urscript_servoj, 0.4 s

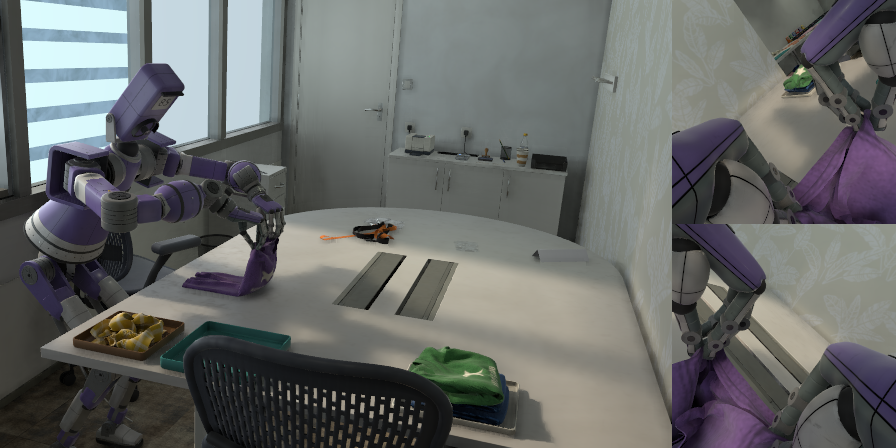R joints 114 41 -84 113 43 -58 56, 590 -30 175, 24 12 -96, 86 43 27, 1, tips 15 33 125, 21 48 125, 8 49 127, -13 47 122. L joints 104 48 -71 115 46 -58 45, 590 85 174, 24 -12 -96, -87 42 -27, 0, tips 15 -39 125, 21 -49 125, 6 -51 126, -13 -47 122. Torso joints 334. Base. Camera 1374 -1879 782, -27 93 -26, 95 29 6
servoj([1.9941, 0.7145, -1.4588, 1.9647, 0.7487, -1.0091, 0.9814]) # right
rq_move(254) # right
set_thumb([0.015, 0.033, 0.125]) # right
set_index([0.021, 0.048, 0.125]) # right
set_middle([0.008, 0.049, 0.127]) # right
set_ring([-0.013, 0.047, 0.122]) # right
servoj([1.8171, 0.8452, -1.2410, 2.0018, 0.7994, -1.0186, 0.7872]) # left
rq_move(255) # left
set_thumb([0.015, -0.039, 0.125]) # left
set_index([0.021, -0.049, 0.125]) # left
set_middle([0.006, -0.051, 0.126]) # left
set_ring([-0.013, -0.047, 0.122]) # left
set_torso([0.334])
set_base([0.000, 0.000, 0.0000])

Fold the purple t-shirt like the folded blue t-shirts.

servoj([1.9924, 0.7119, -1.4601, 1.9543, 0.7513, -1.0022, 0.9760]) # right
rq_move(255) # right
set_thumb([0.019, 0.067, 0.110]) # right
set_index([0.019, 0.029, 0.116]) # right
set_middle([0.005, 0.037, 0.120]) # right
set_ring([-0.013, 0.048, 0.122]) # right
servoj([1.8165, 0.8405, -1.2427, 1.9910, 0.8003, -1.0143, 0.7828]) # left
set_thumb([0.018, -0.070, 0.110]) # left
set_index([0.019, -0.033, 0.118]) # left
set_middle([0.005, -0.040, 0.121]) # left
set_base([-0.081, -0.002, 0.0034])
